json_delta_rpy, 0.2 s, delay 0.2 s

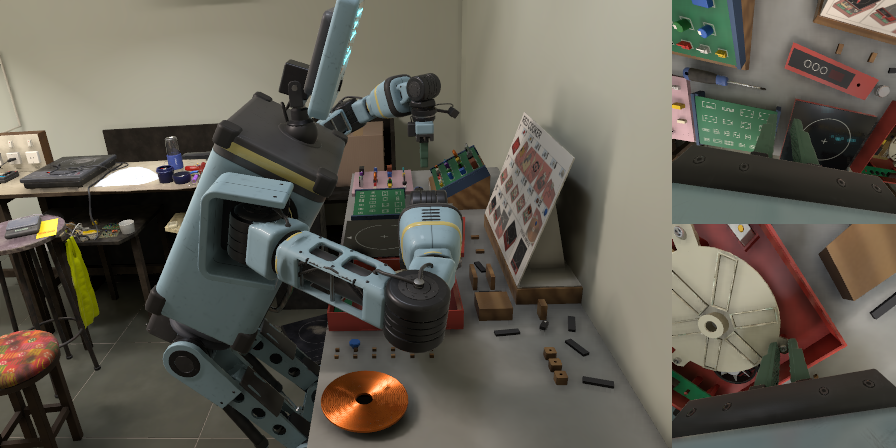R 388 -128 52, 0 0 -100, 91 -42 0, 14. L 409 383 196, 0 0 -100, -1 -100 0, 21. Base. Camera 323 -1150 673, -11 91 -39, 99 9 -7

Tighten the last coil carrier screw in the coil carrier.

{"right": {"position": {"x": -0.1, "y": -0.4, "z": 0.1}, "rotation": {"roll": -0.5, "pitch": 0.4, "yaw": 23.5}}}
